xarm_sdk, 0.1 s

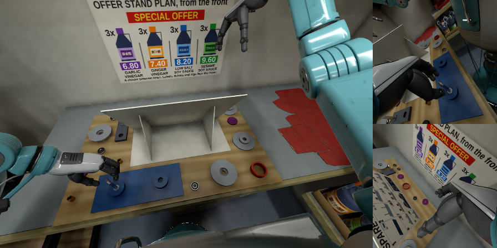R 579 -232 361, -33 15 -93, 90 34 -26, 96, tips 15 -12 123, 21 106 124, 4 106 125. L 309 205 114, -7 -8 -99, -23 97 -6, 37, tips 15 -22 124, 24 -76 125, 6 -72 126. Base. Camera 130 -13 526, 65 -11 -75, -16 -99 0
right.set_servo_cartesian([578.8, -231.5, 360.7, -164.2, -14.4, 106.3])
right.set_gripper_position(850)
right.move_thumb(15.0, -12.0, 123.1)
right.move_index(21.2, 105.7, 124.2)
right.move_middle(4.1, 106.2, 125.3)
left.set_servo_cartesian([308.9, 205.2, 114.0, -176.7, -4.7, -166.7])
left.set_gripper_position(327)
left.move_thumb(15.4, -22.5, 124.4)
left.move_index(24.2, -76.4, 125.4)
left.move_middle(6.0, -72.4, 125.6)
base.move(0.0, 0.0, 0.0)

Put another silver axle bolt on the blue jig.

right.move_thumb(15.0, -11.9, 123.1)
left.set_servo_cartesian([308.9, 205.2, 135.0, -176.7, -4.8, -166.8])
left.set_gripper_position(352)
left.move_thumb(15.4, -19.7, 124.6)
left.move_index(24.2, -74.4, 125.4)
left.move_middle(6.0, -74.2, 125.8)
